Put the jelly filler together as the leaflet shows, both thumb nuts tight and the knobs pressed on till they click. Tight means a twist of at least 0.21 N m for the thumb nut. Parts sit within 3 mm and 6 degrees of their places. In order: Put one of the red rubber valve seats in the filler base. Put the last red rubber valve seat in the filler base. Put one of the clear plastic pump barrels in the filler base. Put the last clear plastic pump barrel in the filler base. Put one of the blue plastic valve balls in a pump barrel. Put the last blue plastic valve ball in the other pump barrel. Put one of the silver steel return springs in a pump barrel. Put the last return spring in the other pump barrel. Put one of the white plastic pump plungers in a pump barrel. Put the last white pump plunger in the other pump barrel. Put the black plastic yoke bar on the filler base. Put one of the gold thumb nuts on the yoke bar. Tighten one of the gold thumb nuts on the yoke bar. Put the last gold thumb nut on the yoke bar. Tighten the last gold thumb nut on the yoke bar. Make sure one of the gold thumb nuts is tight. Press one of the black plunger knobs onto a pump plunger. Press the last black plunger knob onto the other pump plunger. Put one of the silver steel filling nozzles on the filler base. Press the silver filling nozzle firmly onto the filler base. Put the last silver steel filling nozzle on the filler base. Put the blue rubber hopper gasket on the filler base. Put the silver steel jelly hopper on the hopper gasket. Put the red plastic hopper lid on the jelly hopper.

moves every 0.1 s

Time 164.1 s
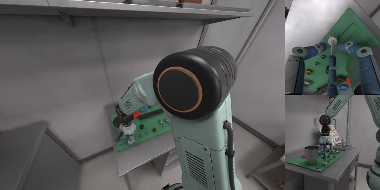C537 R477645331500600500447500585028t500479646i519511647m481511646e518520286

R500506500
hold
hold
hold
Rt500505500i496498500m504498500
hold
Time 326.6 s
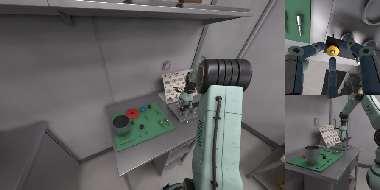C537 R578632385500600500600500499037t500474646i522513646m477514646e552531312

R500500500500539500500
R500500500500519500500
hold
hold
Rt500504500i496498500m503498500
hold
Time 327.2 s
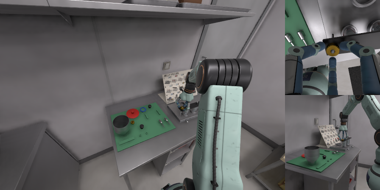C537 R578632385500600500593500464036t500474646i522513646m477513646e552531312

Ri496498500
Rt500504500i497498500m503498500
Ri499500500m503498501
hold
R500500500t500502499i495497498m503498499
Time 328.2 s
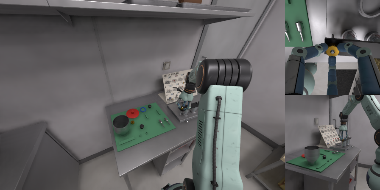C537 R578632385500600500600500497024t500480646i517511646m482509646e552531311

R499500499500458500500t500508496i489492494m510496495
R499499499500457500500t500509496i488491493m512495494
R500499499500457500500t500510495i486490492m513494493
R500499500500457500500i485490492m514493493
R500499500500460500500
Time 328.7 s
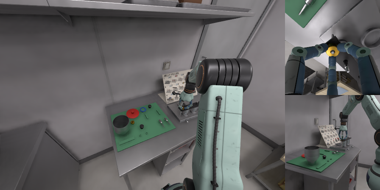C537 R578632385500600500572500570023t500480645i517510646m483510646e552531311

R500499500500475500500
Rt500508497i488492494m511495495
Rt500506498i491493495m509497496
R499499500500500500500
R499499499500496500500
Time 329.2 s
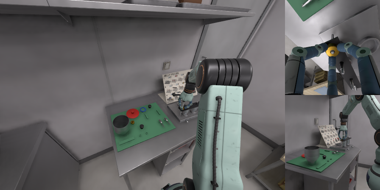C537 R578632385500600500560500580024t500480646i517510646m482510646e552531311

R500499499500480500500t500507497
R500499499500462500500
R500499500500454500500
R500499500500453500500t500508497i489492494m511496495
R500499500500452500500t500509496i488491493m513495494
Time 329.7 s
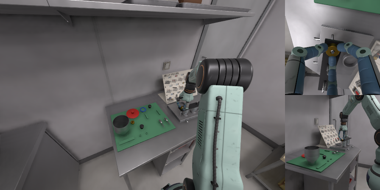C537 R578632385500600500491500600024t500480646i517510646m482510646e552531311

R500499500500456500500t500510495i486490492m514494493
R500499500500472500500
hold
Rt500508497i488492494m512495495
Rt500506497i491494495m509497496
Rt500505498i493495496m507498497
Rt500502499i498498499m502499499
Rt500499500i501500500m499500500
Rt500497500i502501500m497501500
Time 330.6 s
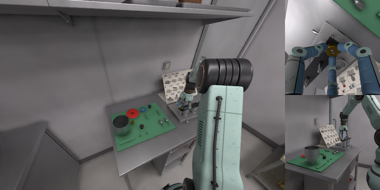C537 R578632385500600500458500591026t500479646i518510646m481510646e552531311

Rt500495500i504502500m496503500
Rt500493500i507504500m494504500
Rm496503500
Rt500497501m497502501
Rt500499501
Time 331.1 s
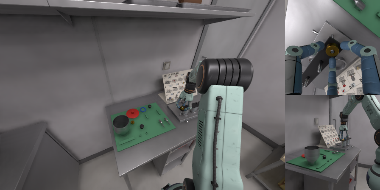C537 R578632385500600500458500591041t500472646i525514646m475514646e552531311

hold
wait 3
R497491499
R494482499500499500500
R490482498500493500500
R486488497499488500500
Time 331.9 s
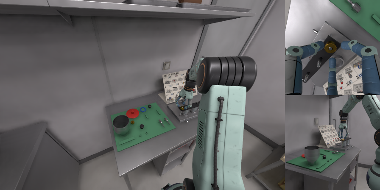C537 R575626385500600500455500589042t500471647i525514646m475514647e550529309

R482493497499486500500
R480494496500485500500
R480494496500485500500
R480494497500485500500
R480495498500485500500
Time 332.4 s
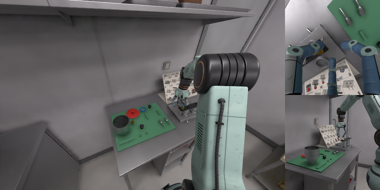C537 R565622383500600500432500573042t500471647i525514646m475514647e546526305

R480496497500485500500
R477499497500484501500
R474502497500482501500
R472505498499482501500
R472505498499482501500
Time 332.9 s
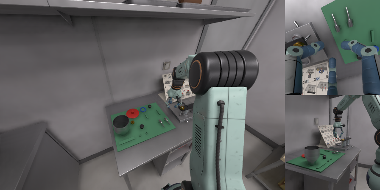C537 R552623382500600500412500548042t500471647i525514646m475514647e541525303

R473506498500482502500
R473506498500482502500
R473506498500482501500
R473505498500482501500
R472505498500482501500
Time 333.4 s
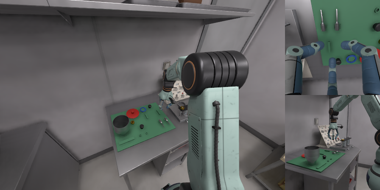C537 R537626380498600499401498515042t500471647i525514646m475514647e537525303

R473506498499482502500
R472507498499481502500
R472506498500481501500
R472505497500482501500
R473505497500482501500
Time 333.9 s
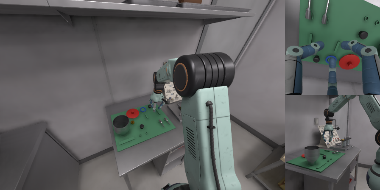C537 R521629379497600497402497480042t500471647i525514646m475514647e532526304

R473506498500482502500
R473506498500482502500
R473506498500482501500
R473506498500482501500
R473506497500482501500
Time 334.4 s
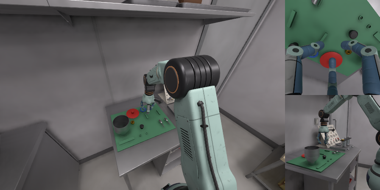C537 R506632378496600496415495448042t500471647i525514646m475514647e526528306

R474507497500483501500
R475510496500487501500
R476512495500492501500
R476513495500494501500
R477514495500494501500
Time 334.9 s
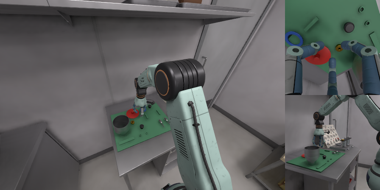C537 R493638376496600495428494430042t500471647i525514646m475514647e521531309

R477515495500495501500
R476516495500495501500
R476515495500494501500
R478513495501495500500
R486508497501497500500
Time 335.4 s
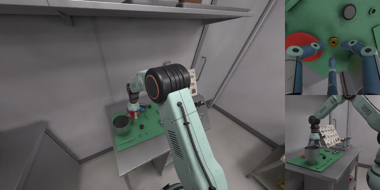C537 R480646373496600495436494423042t500471647i525514646m475514647e514536311

hold
hold
hold
hold
hold
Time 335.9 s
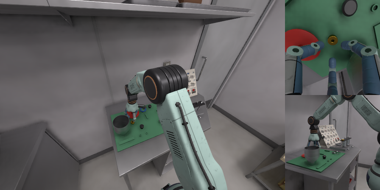C537 R479646373496600495437494423042t500471647i525514646m475514647e514536311

R500506499
R499513499
R499516499
R499515500
R499515500
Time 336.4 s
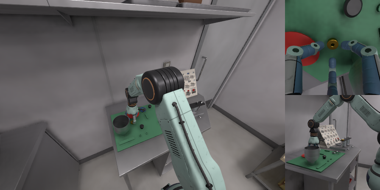C537 R478653373496600495437494423042t500471647i525514646m475514647e512538313

R499515500
R499511499
R500506499
R500505499
R500505499
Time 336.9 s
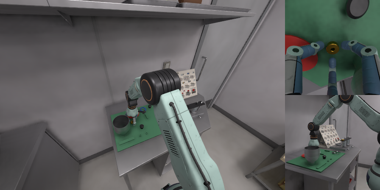C537 R478658373496600495437494423042t500471647i525514646m475514647e511541315

R500506500
R500505500
R500503500
hold
hold
Rt500499500
hold
R500501500
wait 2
Rt500504500i492495500m505497500
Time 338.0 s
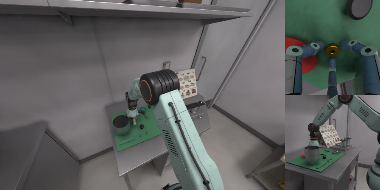C537 R478660373496600495437494423042t500471646i525514646m475514647e511542316

hold
Rt500505500i496498500m505497500
Rt500505500i496498500m505497500
Rt500504500
Rt500502500i499500500m501500499
